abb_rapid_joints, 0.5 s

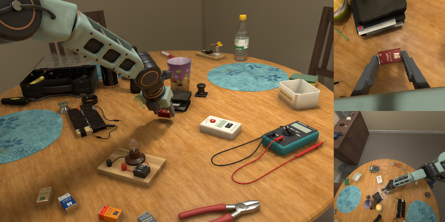R joints 17 82 -11 47 -137 -24 -45, 829 -269 777, 53 -5 -85, -10 -99 -1, 47. Torso joints 189. Camera -15 -540 1244, 85 26 -46, 27 -96 -6
MoveAbsJ [16.5,81.8,-11.0,47.5,-137.0,-24.1,-44.8], vmax, fine, tool0;
g_MoveTo 47.4;
Set_torso [189.0];

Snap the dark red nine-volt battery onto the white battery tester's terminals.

MoveAbsJ [2.9,76.3,-26.5,64.2,-130.1,-15.5,-18.6], vmax, fine, tool0;
g_MoveTo 37.9;
